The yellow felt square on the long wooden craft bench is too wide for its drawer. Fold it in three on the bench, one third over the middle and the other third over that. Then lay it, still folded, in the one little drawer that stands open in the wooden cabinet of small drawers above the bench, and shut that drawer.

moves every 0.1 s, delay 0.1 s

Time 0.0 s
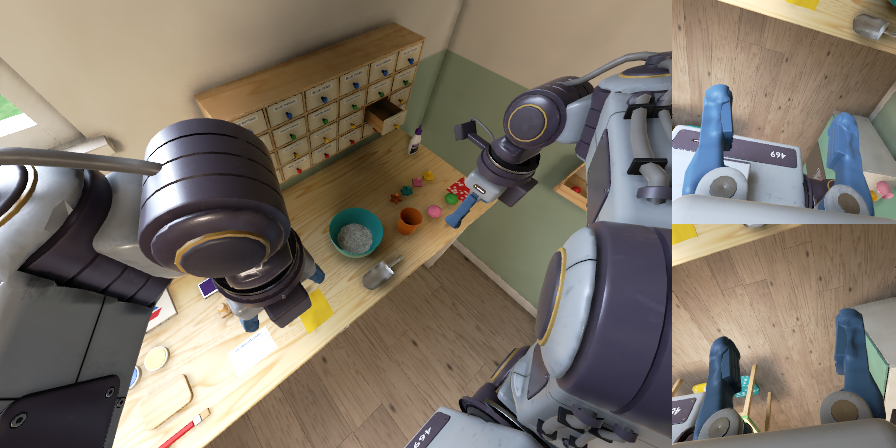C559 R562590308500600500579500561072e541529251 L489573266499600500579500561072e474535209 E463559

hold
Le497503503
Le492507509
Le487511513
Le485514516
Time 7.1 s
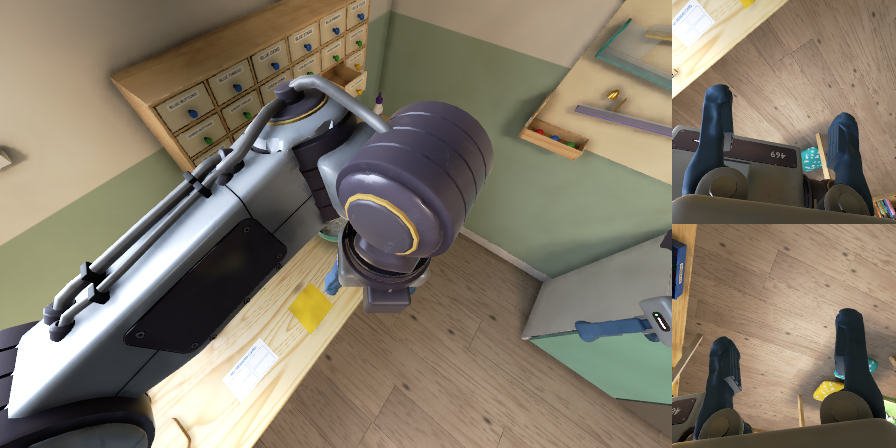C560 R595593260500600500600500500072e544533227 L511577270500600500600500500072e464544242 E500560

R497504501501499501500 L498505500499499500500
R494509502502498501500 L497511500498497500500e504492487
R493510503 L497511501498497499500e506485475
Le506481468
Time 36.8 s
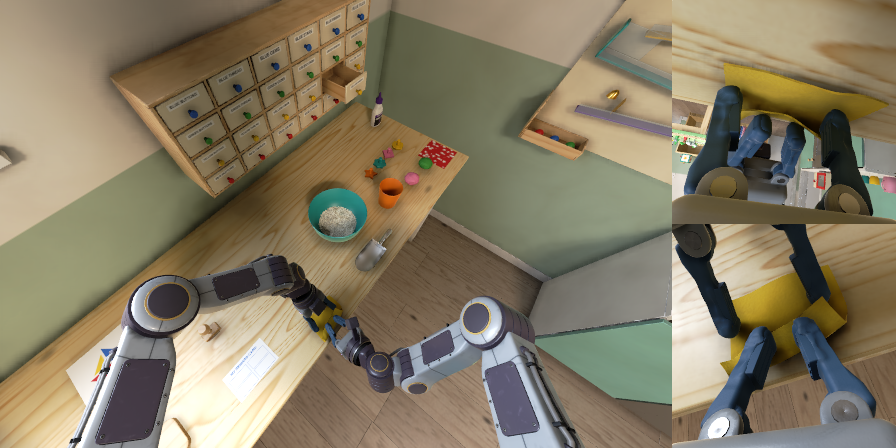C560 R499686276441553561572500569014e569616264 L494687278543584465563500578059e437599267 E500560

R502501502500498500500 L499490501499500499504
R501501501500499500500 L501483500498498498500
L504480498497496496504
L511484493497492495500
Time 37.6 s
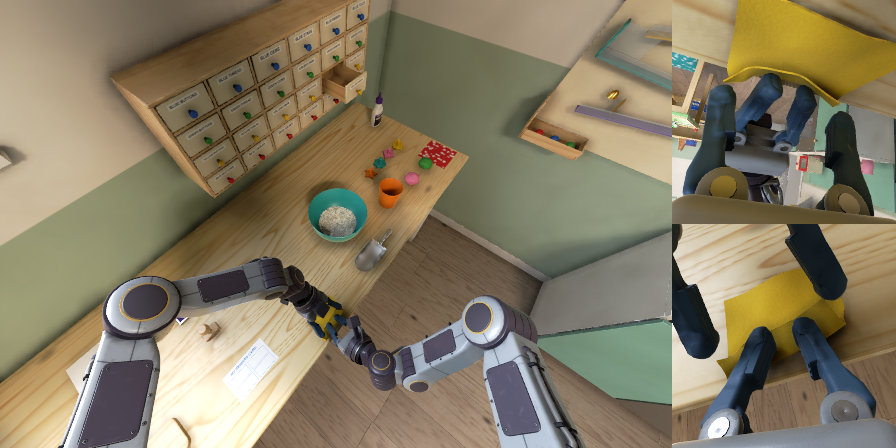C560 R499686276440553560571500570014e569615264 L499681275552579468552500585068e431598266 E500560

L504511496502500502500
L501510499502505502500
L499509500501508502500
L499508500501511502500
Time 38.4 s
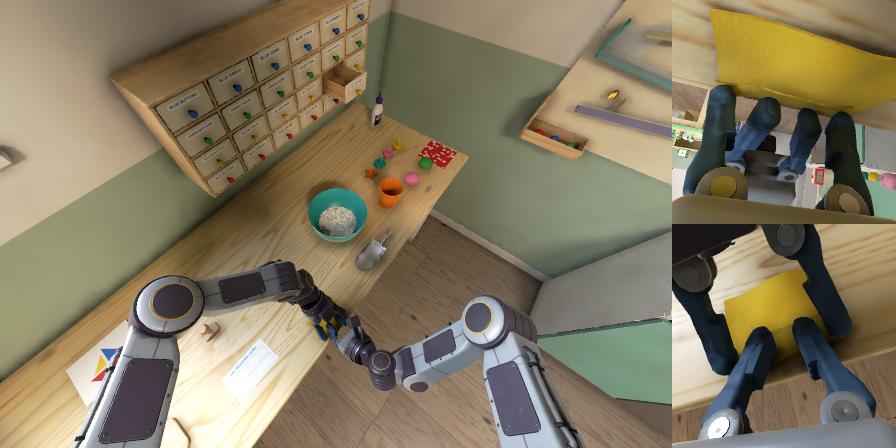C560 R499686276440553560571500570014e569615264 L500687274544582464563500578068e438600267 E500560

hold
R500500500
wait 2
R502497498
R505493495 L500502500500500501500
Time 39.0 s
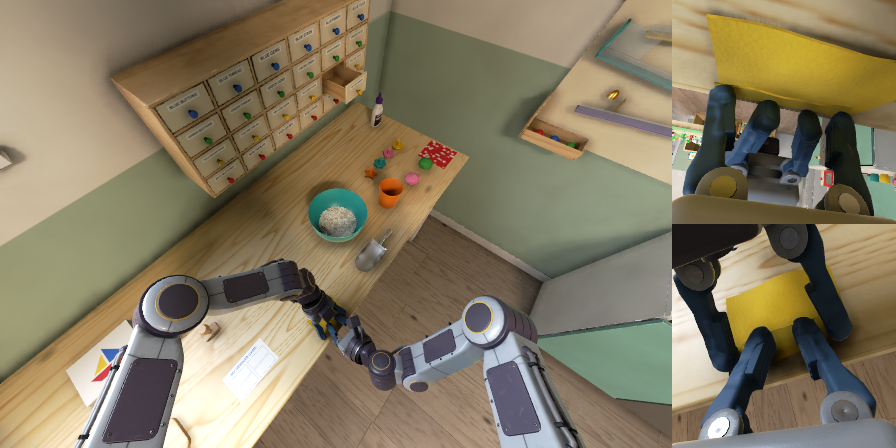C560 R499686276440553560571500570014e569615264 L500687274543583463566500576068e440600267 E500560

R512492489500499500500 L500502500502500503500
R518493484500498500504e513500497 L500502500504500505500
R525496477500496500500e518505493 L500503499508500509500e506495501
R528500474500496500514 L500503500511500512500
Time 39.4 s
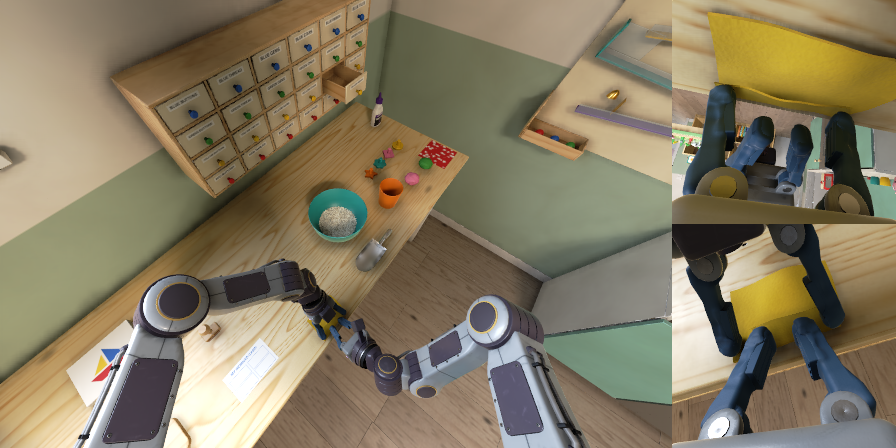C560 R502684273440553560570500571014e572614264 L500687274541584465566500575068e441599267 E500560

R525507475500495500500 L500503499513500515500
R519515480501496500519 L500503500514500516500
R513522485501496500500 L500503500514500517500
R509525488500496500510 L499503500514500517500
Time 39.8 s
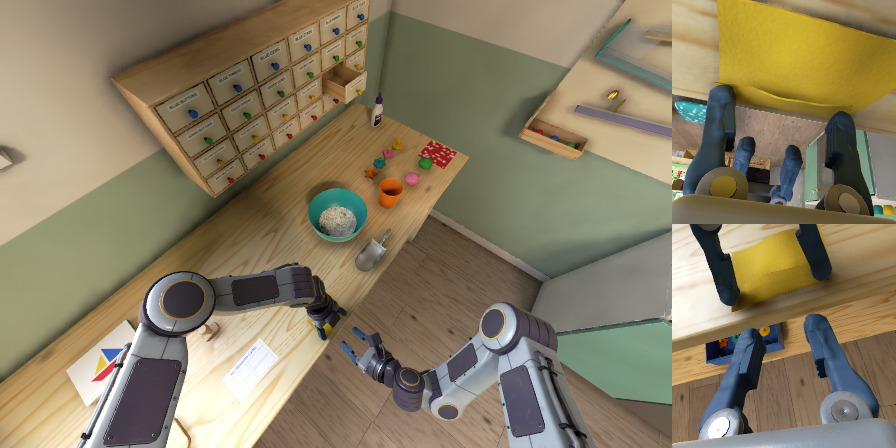C560 R511686265437553556567500575034e577617261 L500688274527593477566500575068e445596268 E500560

R506522491 L499502500514500516500
R504517493500498500500 L499502501514500515500
R502510495 L499502500512500513500
R501505498500499500500 L500502500509500510500
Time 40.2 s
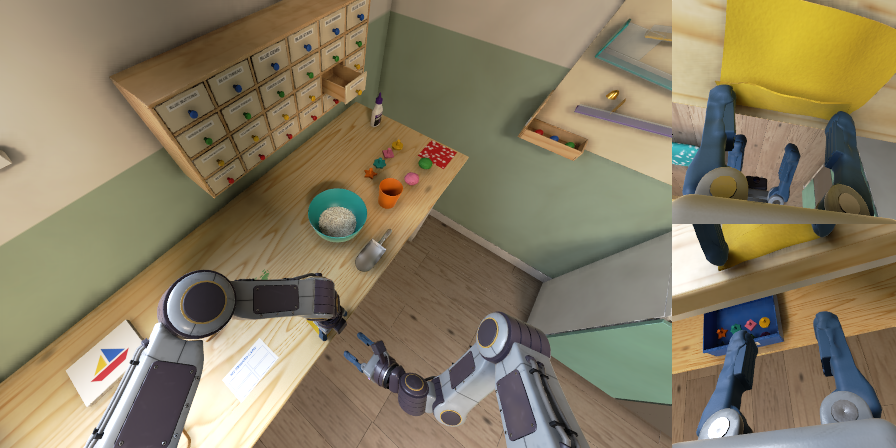C560 R513693262435553554564500577044e577623258 L500688274509599492566500575068e454593267 E500560

hold
R500500500
hold
hold
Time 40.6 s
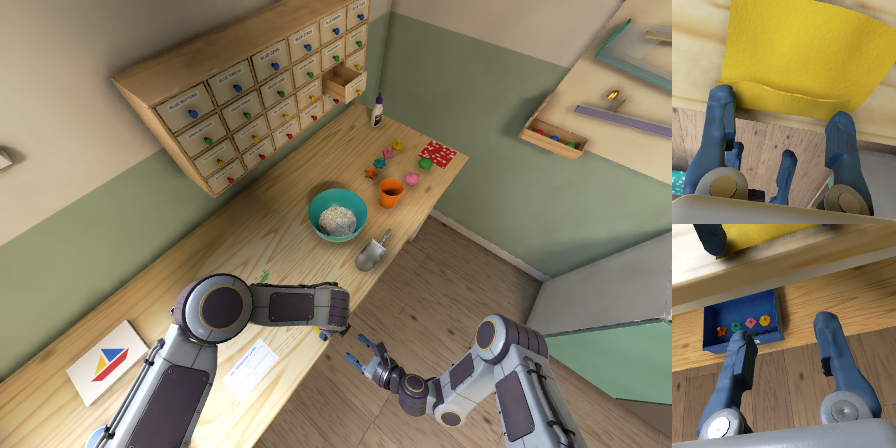C560 R514694261434553554563500578044e577624257 L500688274500600499566500575068e460592267 E500560

hold
L499501500500503500500
L499502500500507500500
L499502501500515500500
L498502502500523500500
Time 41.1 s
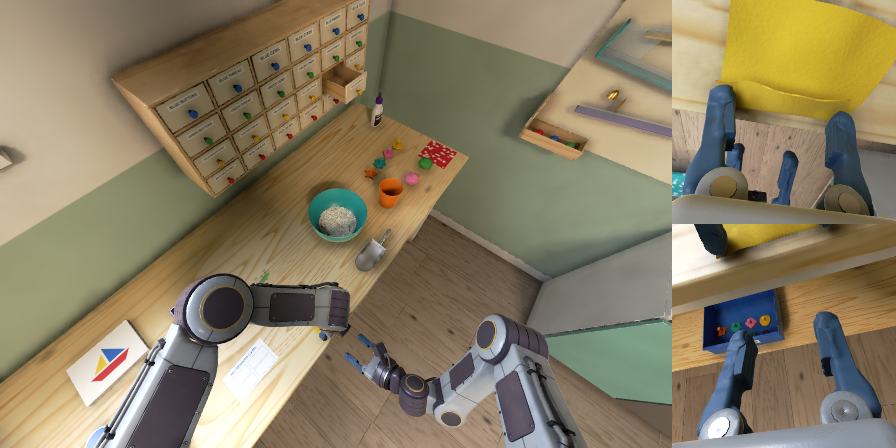C560 R514694261434553554563500578044e577623257 L500688274500600500568500573068e460592267 E500560

L497501503500533500500
L497501503500542500500
L497501504500548500500
L497502504500552500500
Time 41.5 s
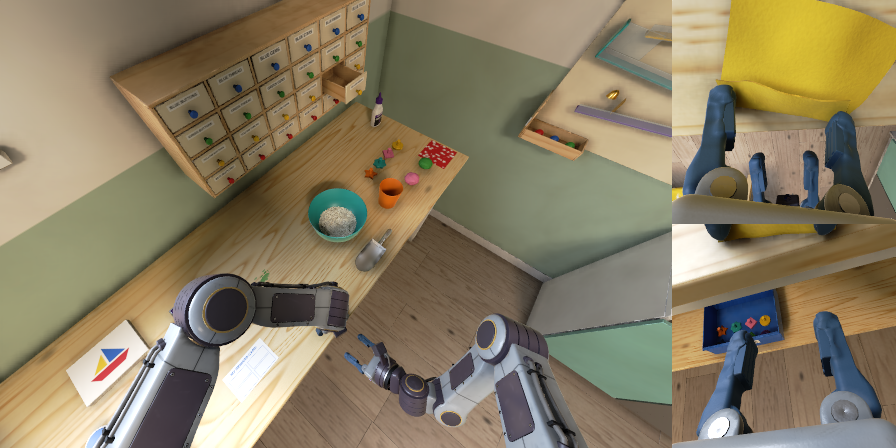C560 R514694261434553554563500578044e577624257 L499688275500600500589500546068e462589266 E500560

L496502504500554500500
L496501503500555500500
L496501502500555500500e507493497
L496501502500555500500e501496499
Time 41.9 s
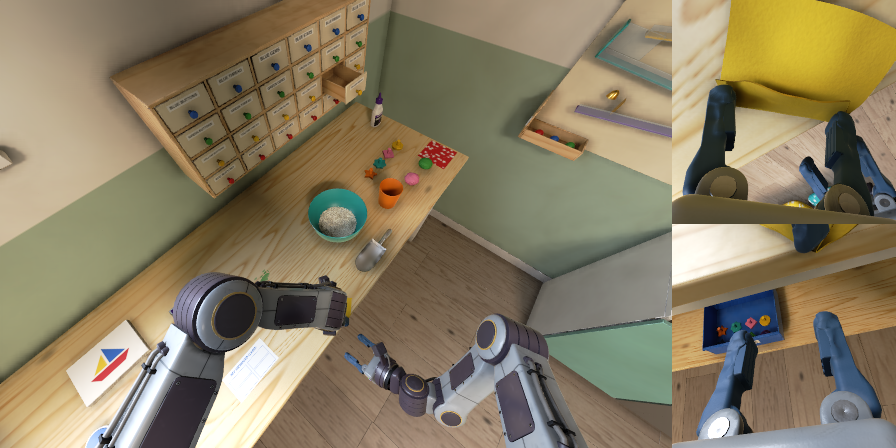C560 R514694261434553554563500578044e577624257 L498688277500600500599500487068e465585265 E500560

L496501502500555500500e499498500
L496501502500555500500e499498500
L495501502500555500500e500499500
L495501501500555500500e499498500
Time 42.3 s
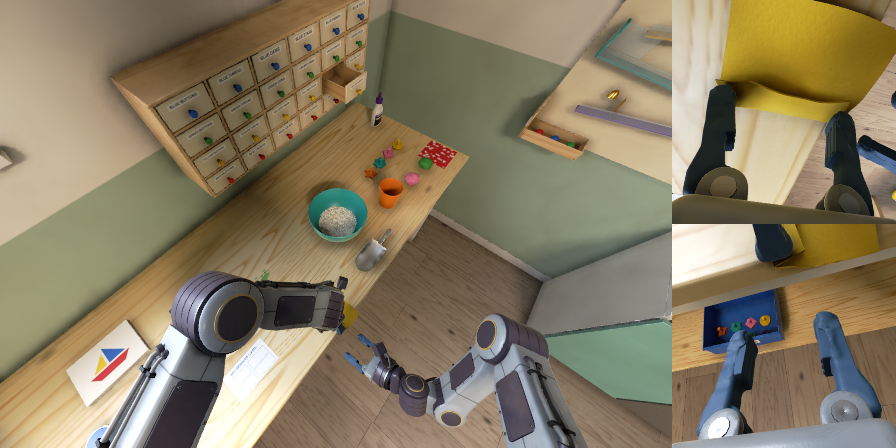C560 R514694261434553554563500578044e577623258 L497688277500600500571500430068e465583264 E500560

L495501501500555500500e497500501
L495501501500555500500e499499500
L494502501500555500500e499498500
L493501501500554500500e501496499
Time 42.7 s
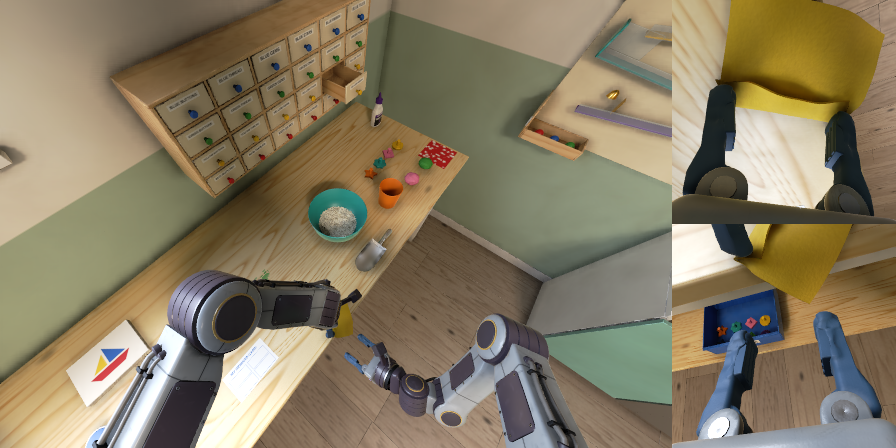C560 R514694261434553554563500578044e577623257 L495688278500600500514500401068e465583264 E500560

L493501501500551500500e500499500
L494501500500547500500e497500501
L496501500498537498500
R499500500500500500503 L497501500496526495500
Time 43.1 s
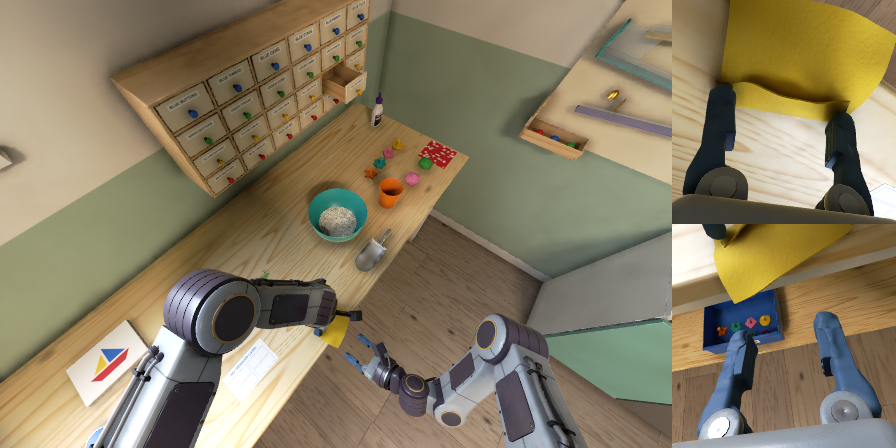C560 R514694261434553554563500578044e577623257 L493688278500600500455500411068e465582264 E500560

R496501502 L498501500492515490500
R491501505500500500508 L499501499489507486500
R484501509 L500500499486502483500
R478502512500500500503 L500500499486500483500
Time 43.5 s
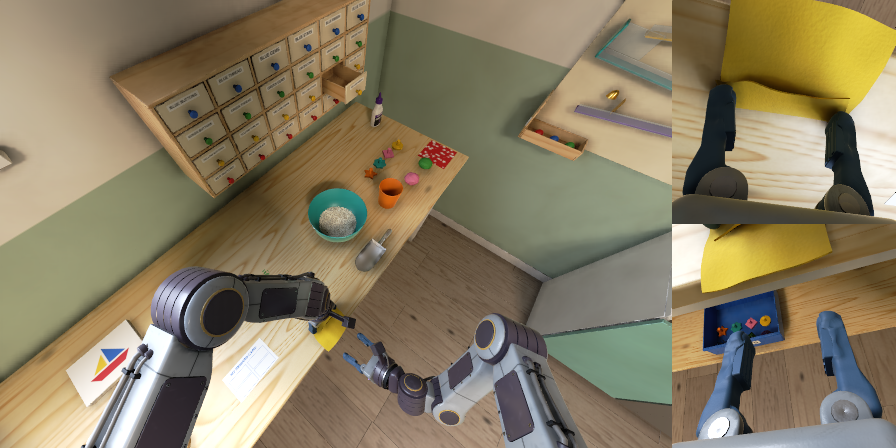C560 R513695262434553554563500578051e577624258 L493688279509599492435500424068e459582266 E500560

R478502511 L500500499487500485500
R483501509 L500500499490500489500
R490500505
L500501499
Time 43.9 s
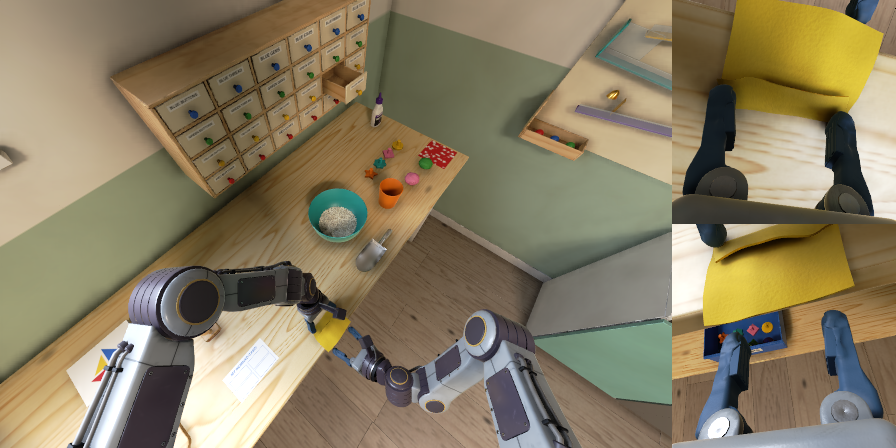C560 R506695266434553554563500578054e572623259 L493688278526594478435500424068e450586267 E500560

L500501499499499499500
hold
hold
hold
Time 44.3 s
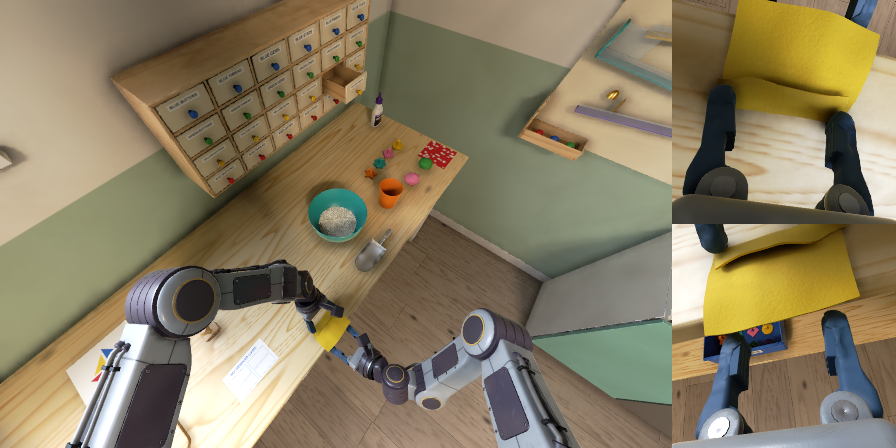C560 R505695266434553554563500578054e571623260 L493688278529593476435500424068e449587268 E500560

R500494500
R499487500 L500501499
R498480502
R495477503
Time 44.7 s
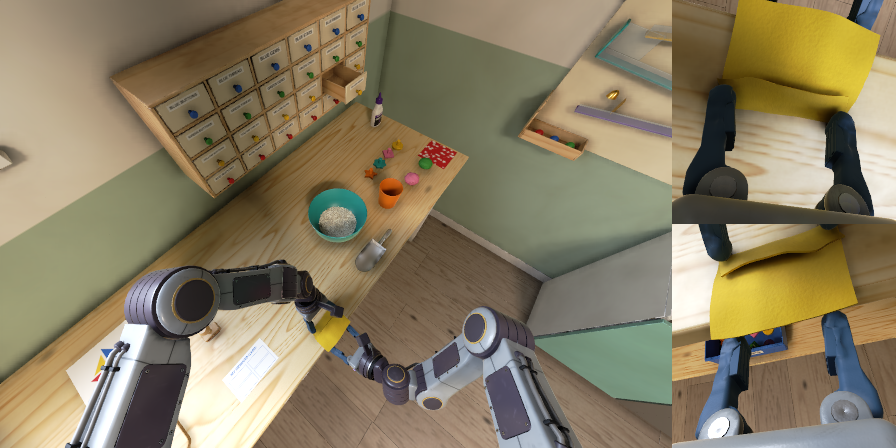C560 R504693266434553554563500578054e571621260 L493688278529593476435500424068e449587268 E500560

R492477506
R489479509500500500490
R486482512500500500490
R486485514500500500490
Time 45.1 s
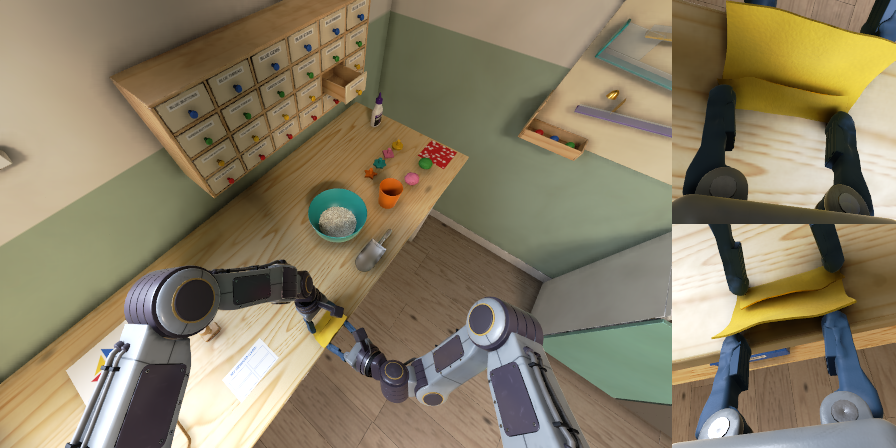C560 R502685269435553554563499577054e571615263 L493688278529593476435500424068e449587268 E500560

R486490514500500501490
R488495513500500500490
R490500512500500500490
R492504510500500500490
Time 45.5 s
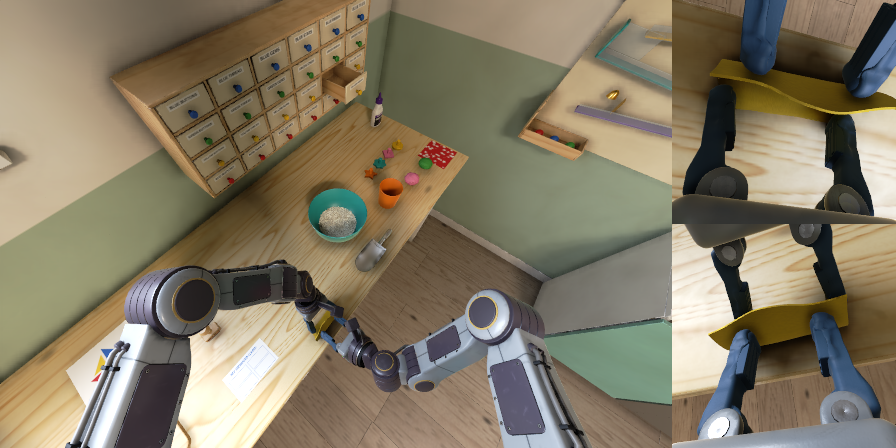C560 R497682273434553554563500577035e569610265 L493688278529593476435500424068e449587268 E500560

R494506509500500500490
R495507506500500500490
R497505503500500500490
R499503501
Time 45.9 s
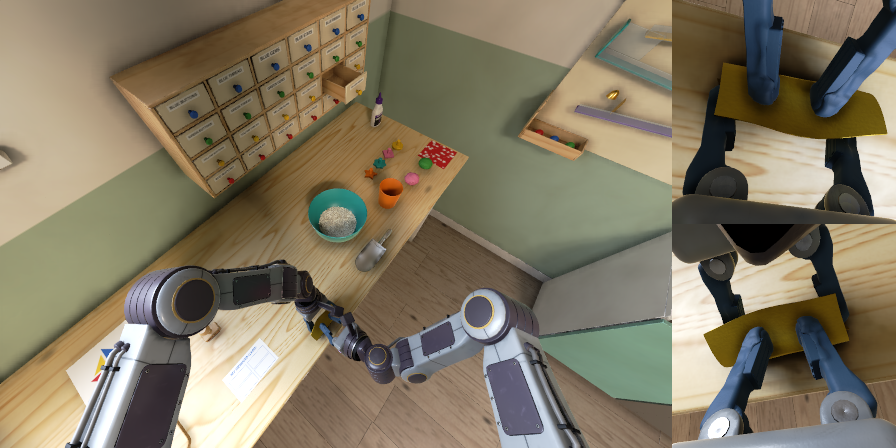C560 R495684276434553554563500577018e567610266 L493688278529593476435500424068e449587268 E500560

hold
hold
R500501499
R501503499
R501504499
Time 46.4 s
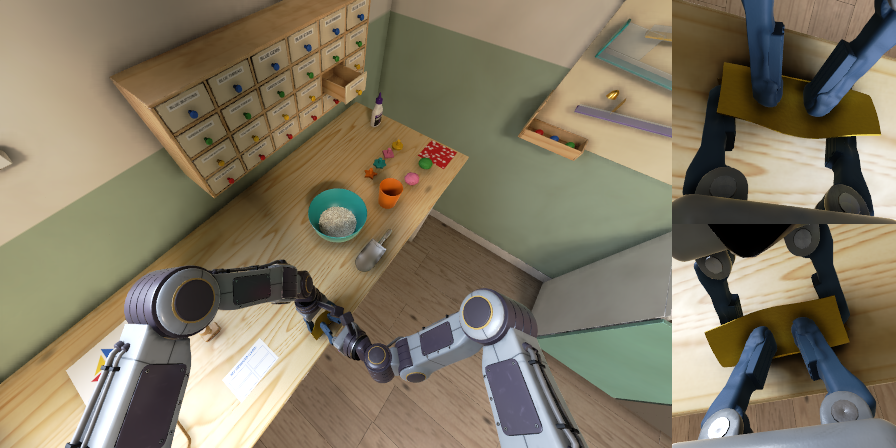C560 R495684276434553554563500577013e567611265 L493688278529593476435500424068e449587268 E500560

R501504499 L500501500499500500495
L496498502499499500500
L492495504500497500490
R500502499 L486489508
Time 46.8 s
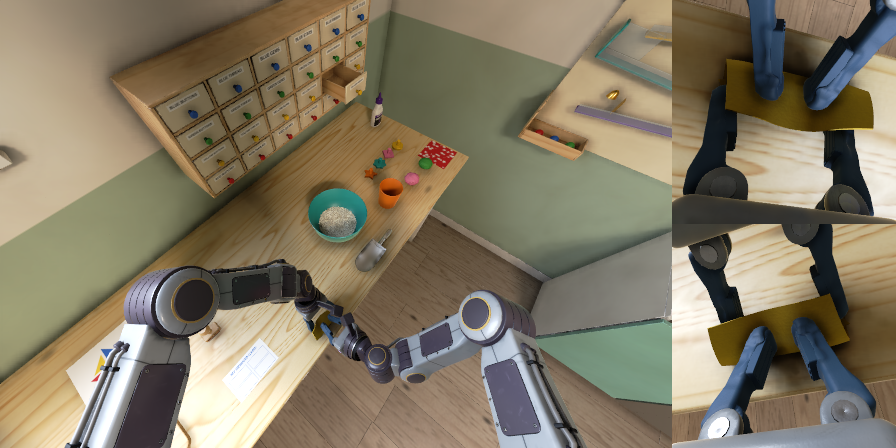C560 R495685276434553554563500577013e567611265 L492688279529593476435500424061e449587268 E500560

L485483510
R499503499 L494479504
R500503499 L505479494
Re502503499 L515488486
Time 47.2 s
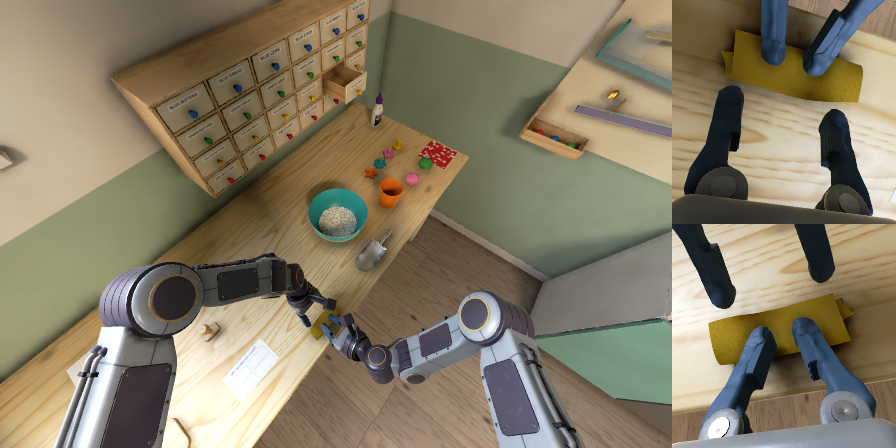C560 R495686276434553554563500577013e566612265 L489682281530593477437501422058e445582267 E500560

L518501483499500500503
R500500499 L514513487499500501500
R500499499 L508519493500500501500
R501496498 L504519497502500502500
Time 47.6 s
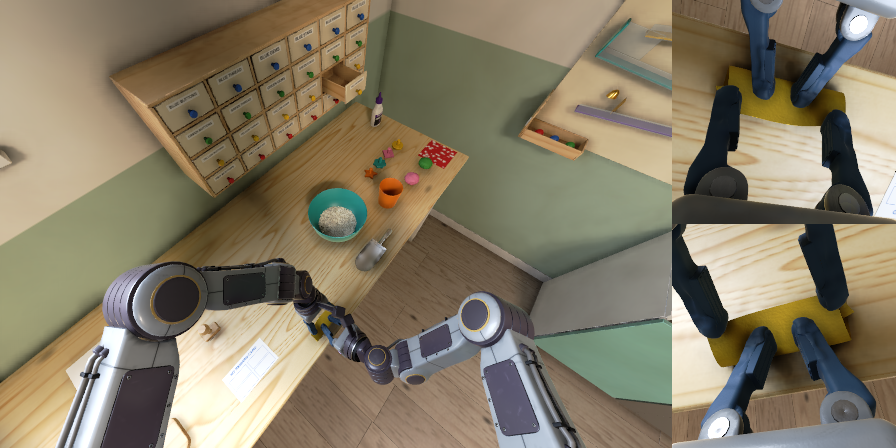C560 R495686276434553554563500577013e567613265 L494682276529593476437500422061e447581267 E500560

R504492497 L502516498502500502500
R509489493 L501509499502500502500
R514488489500500500503
R519490484 L500502500503500503500
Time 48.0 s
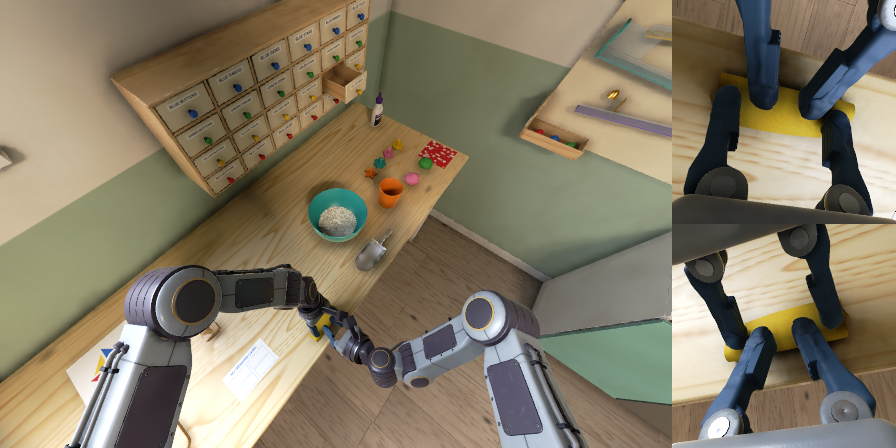C560 R497684274434553554563500577013e568611265 L494687276527594478437500422061e450585267 E500560

R524492481500500500514 L500502500504500505500
R526495480 L500502500508500509500e514495498
R526498480500500500518 L500503500510500513500
R525500480 L500503500513500515500
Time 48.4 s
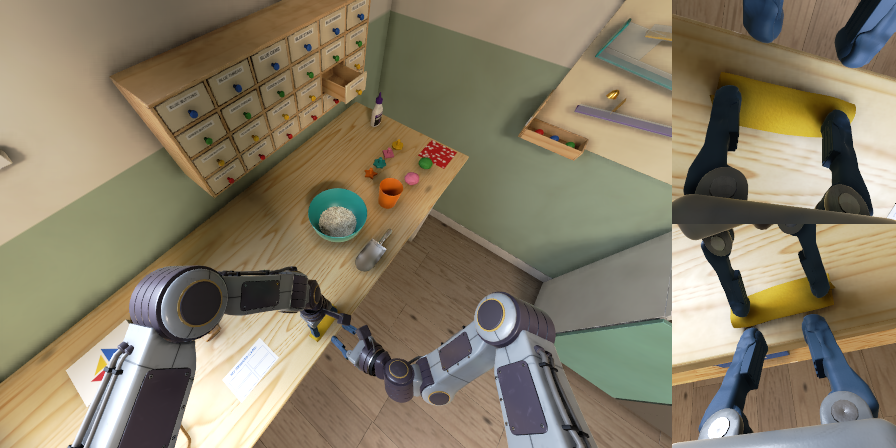C560 R505681268434553554563500578030e573611264 L494687276521596483437500422061e453583267 E500560

R525501480500500500511 L500504500513500516500
R521501483 L499504500511500513500
R515501488 L499503500508500510495e519501495
R508501493 L500499501505500506500
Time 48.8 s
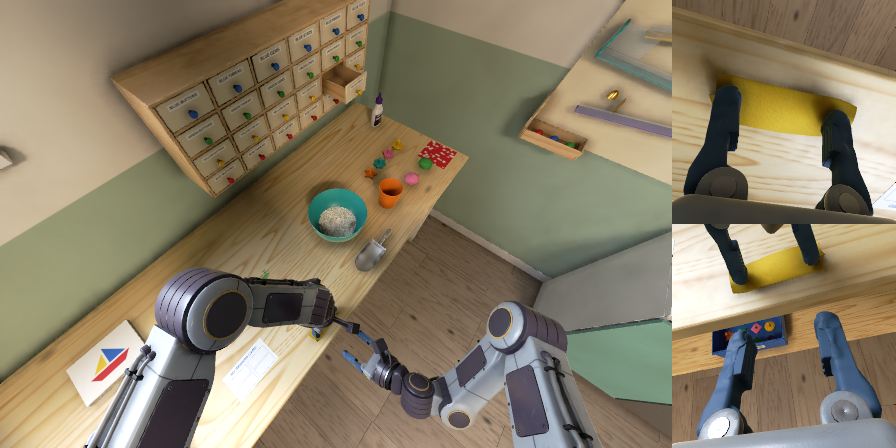C560 R513681262434553554563500578045e579614261 L494688276504600497437500422061e462581265 E500560

L500494501503501503490
R501500499 L502490503501500501490
L503489504500500500490
L505491506500500500490
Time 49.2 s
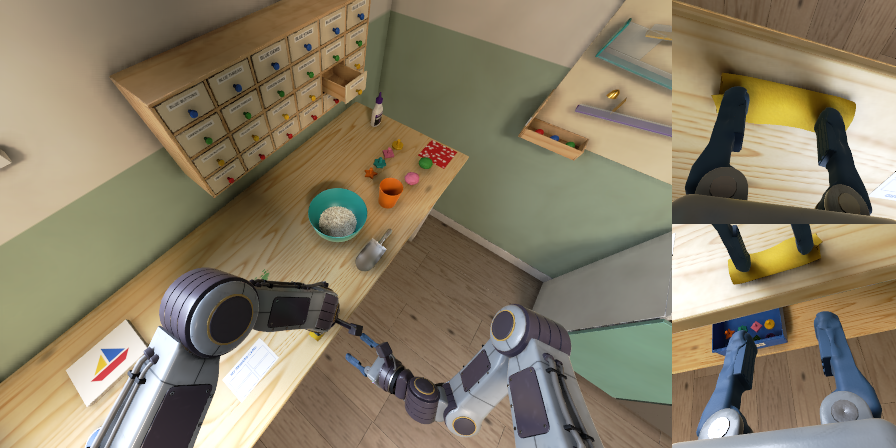C560 R514681260434553554563500578045e581616260 L495686276500600500437500422049e465580264 E500560

L505495507500500500490
L505498507500500500485
L505500506500500500481
L504505505
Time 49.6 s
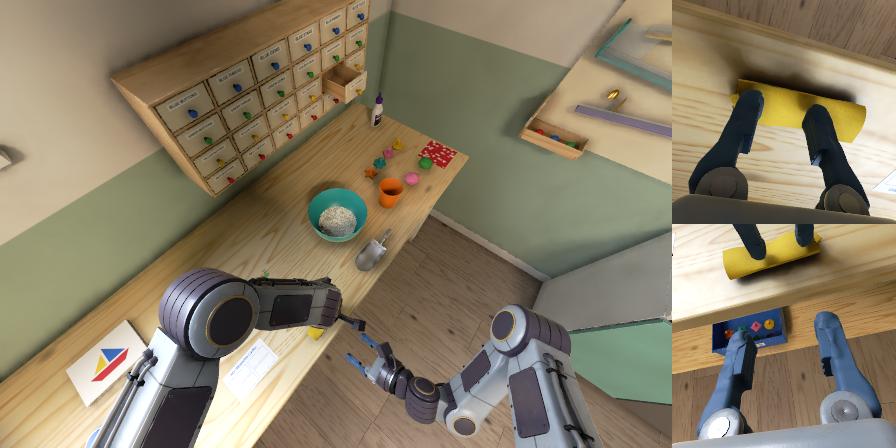C560 R514681260434553554563500578045e581616260 L496684278500600500437500422027e465578263 E500560

L503509503
L502512502e502513502
L501511501e498513503
Le497511503
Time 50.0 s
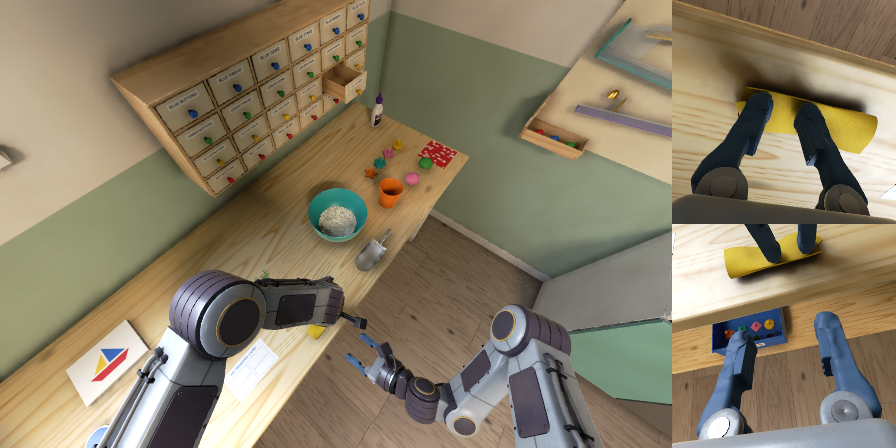C560 R514681260434553554563500578045e581616260 L497687279500600500437500422018e467581264 E500560

hold
L499502500
hold
hold
R500500500499501502500 L500502500500497501500
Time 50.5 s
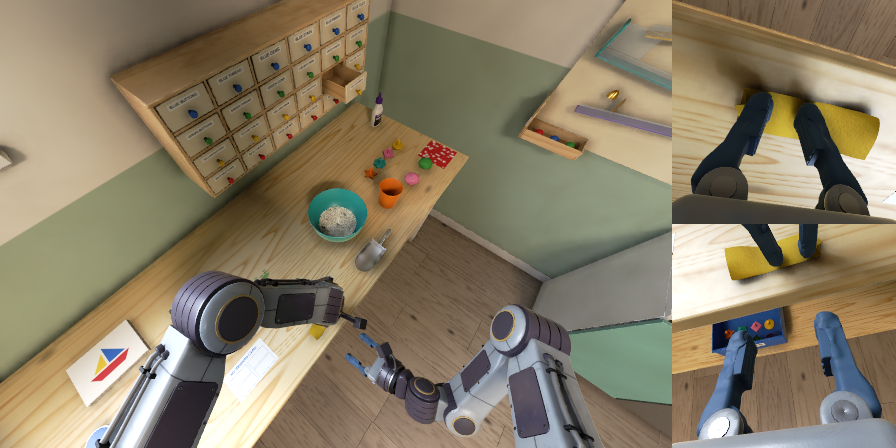C560 R514681260434553554563500578045e581616260 L497688279500600500437500422018e466583264 E500560

R499501500496502505500 L500502500500493501500
R499502500493505509500 L500502500500486500500
R498502500490506513500 L499502500500481500500
R498502500488507516500 L499502500500477500500
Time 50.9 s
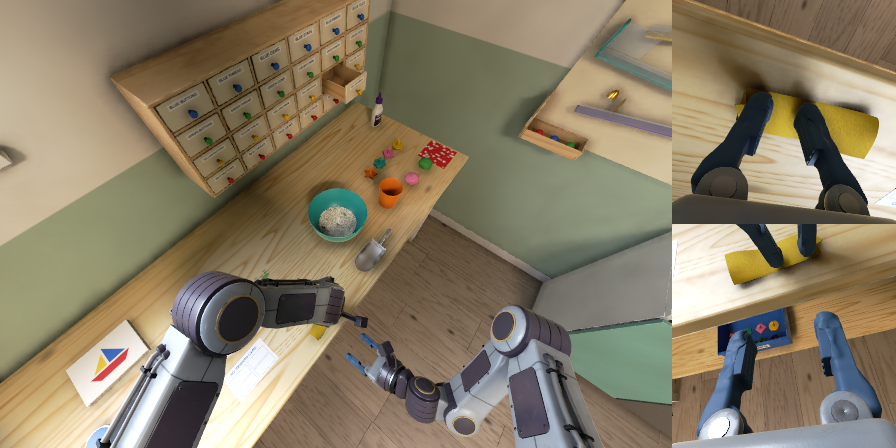C560 R514681260433552553565506576045e581616260 L498688280500600500443500418018e466584264 E500560

R498502501486508517500 L499502500500476500500
R499502501486508517500 L500502500500475500500
R499502501486508517500 L499502499500475500500
R499502500487508516500 L499502499500475500500
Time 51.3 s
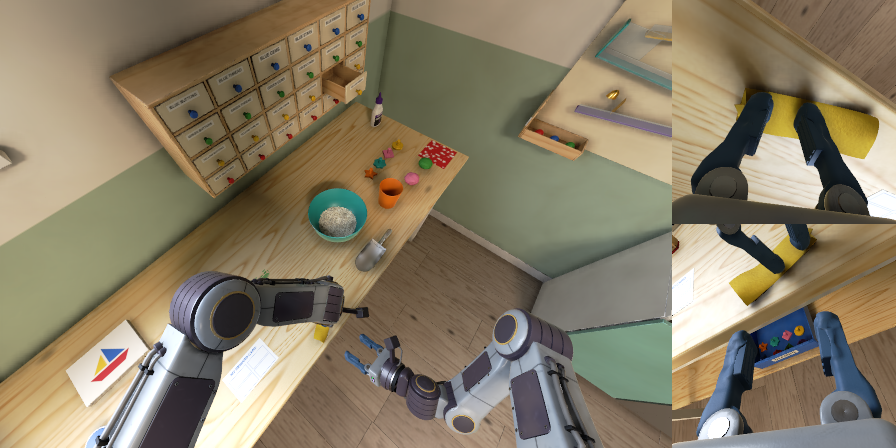C560 R513682261429547552568530567045e583618258 L497688280500600500467500406018e464585265 E500560

R498502500487508517500 L499502498500475500500
R498502500487508517500 L499502498500475500500
R498502501486508517500e507510491 L499502498499475500500
R499502501486508517500e511510488 L499502498499475500500
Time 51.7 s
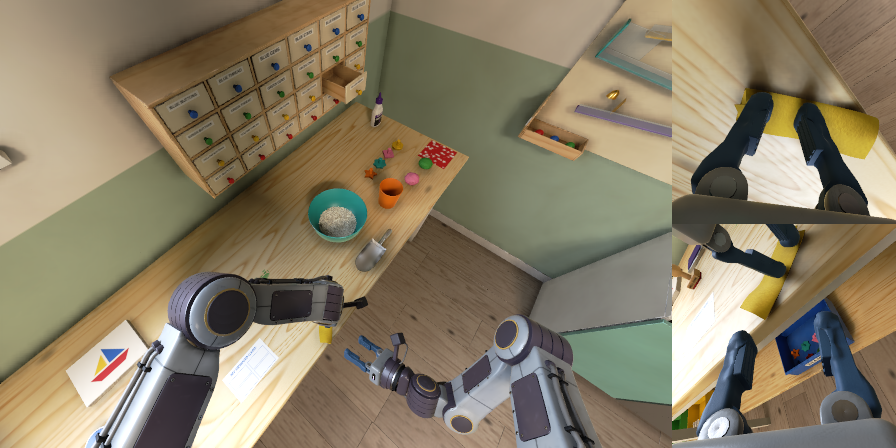C560 R513683261425540552566553554045e584621256 L497688280500600500495501400018e462586266 E500560

R499502501486508517500e513511486 L498502497500475500500
R499502500487508517500 L498502497500475500500
R499502500487508516500 L498502496500475500500
R499502501487508516500 L499502496499475500500e493508502
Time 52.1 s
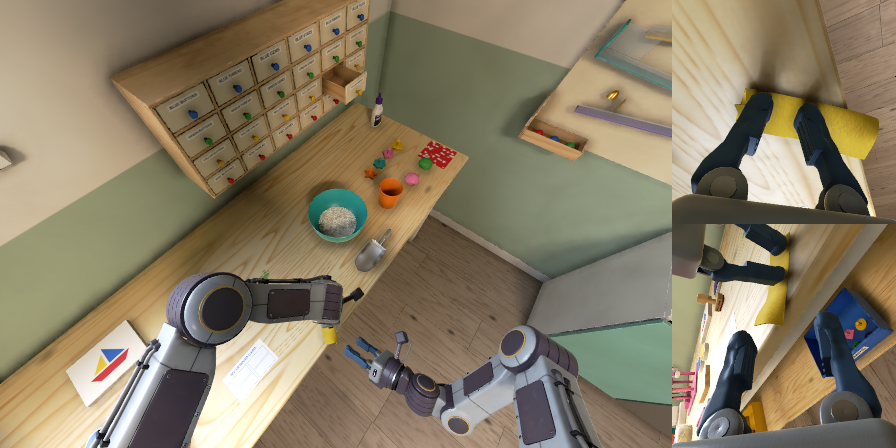C560 R512684261422534553557573538045e588625252 L497688279500600500524500403017e460588266 E500560

R499502501487508517500 L499502496499475500500e493508502
R499502501487508517500e505513487 L499502496500475500500e493509502
R499502500486508517500e508513483 L499502495500475500500
R499502500486508517500 L499502495500476500500
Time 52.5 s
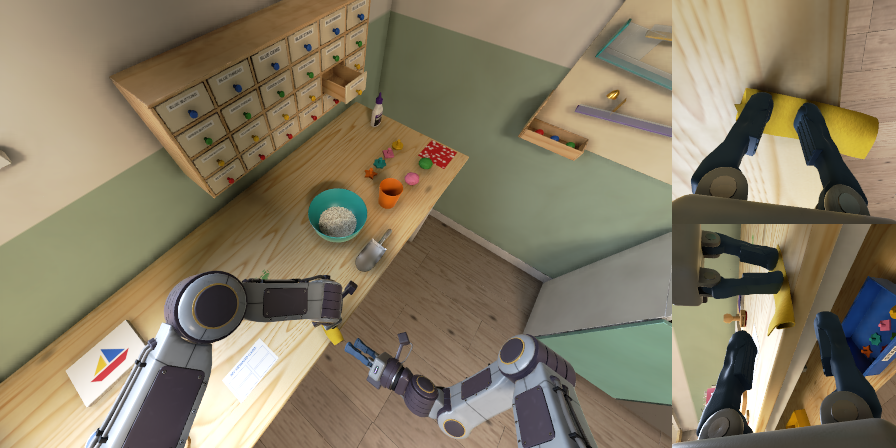C560 R512684262422527556544587520045e588629248 L497687278500600500551500414018e458590267 E500560

R499502500486508517500 L499502495499477500500
R499502501487508516500 L499502496499480500500
R499502501488507516500 L499502497500485500500
R500502501490506513500 L499502497500491500500
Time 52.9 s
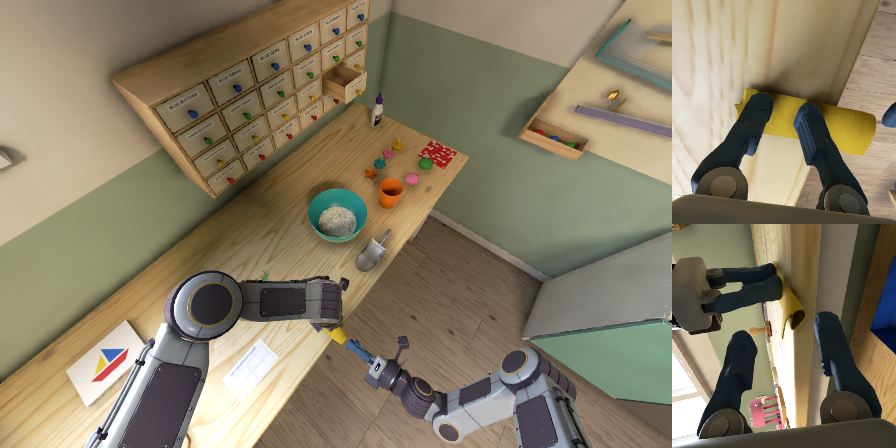C560 R511685262422521559527596501045e589633244 L496688277500600500572500431017e456592267 E500560

R500502500492504510500e502508490
L500502498
R500500499498501502500
hold
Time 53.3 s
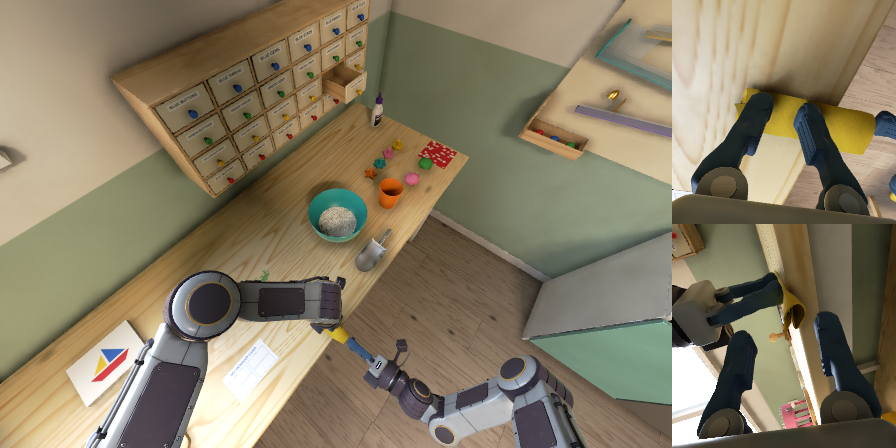C560 R511685263423517562514599490045e590636241 L496688277500600500577500437017e455592267 E500560

hold
hold
R496501503
R492502507
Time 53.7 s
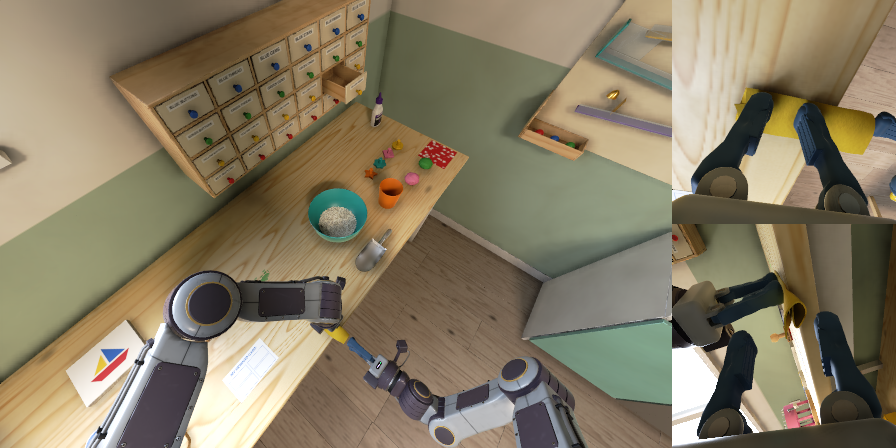C560 R511685262424517562514598489045e590636240 L496688277500600500577500437017e455592267 E500560

R487503511
R485503513
R486503513
R488503511500501500489
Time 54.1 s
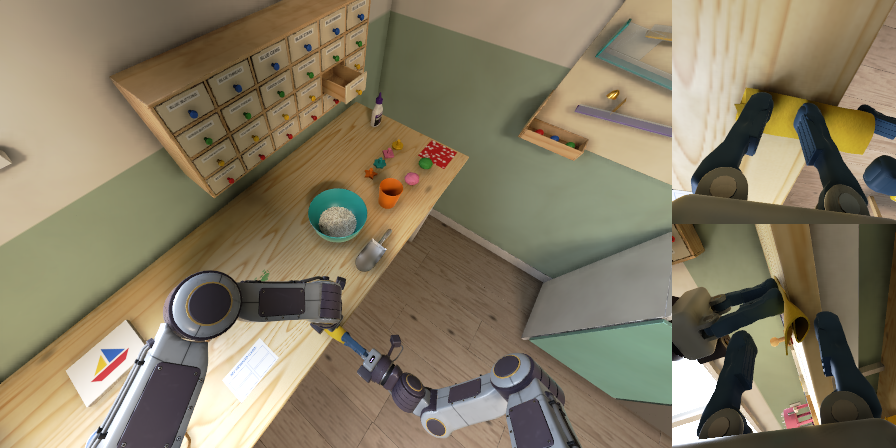C560 R507686266423517562514599490045e587637242 L496688277500600500577500437018e455592267 E500560

R492503507
R496503502500500500476
R499503500
R500504500500500500463
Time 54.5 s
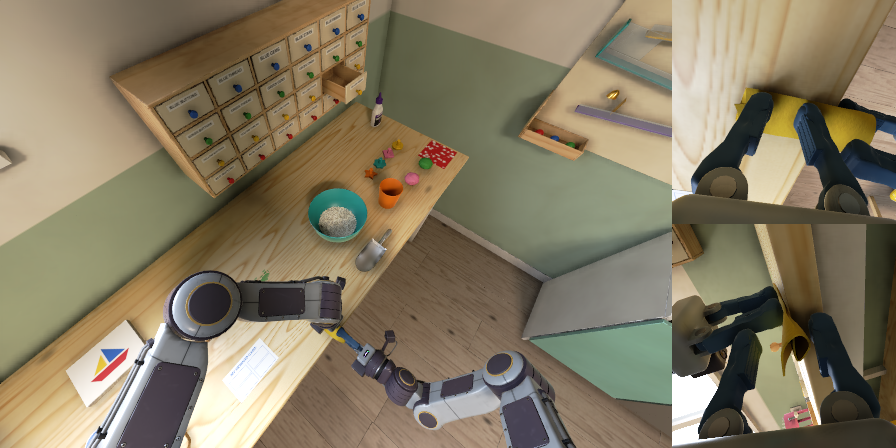C560 R504687269424517562513599490033e584638243 L496688277500600500577500437018e455592267 E500560

hold
R500503499
hold
hold
